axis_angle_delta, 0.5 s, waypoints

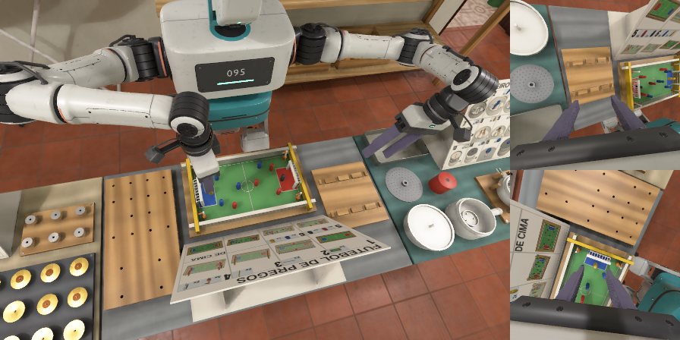R 368 -125 120, 0 1 -100, -98 -21 0, 52. L 390 363 139, 0 -34 -94, 0 -94 34, 76. Base. Camera 672 -116 747, -43 18 -89, 23 97 8

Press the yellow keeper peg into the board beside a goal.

right position: 0.7 -1.5 2.6; rotation: -0.02 -0.01 1.00 19.7; gripper: 7.5
left position: 0.0 0.0 0.0
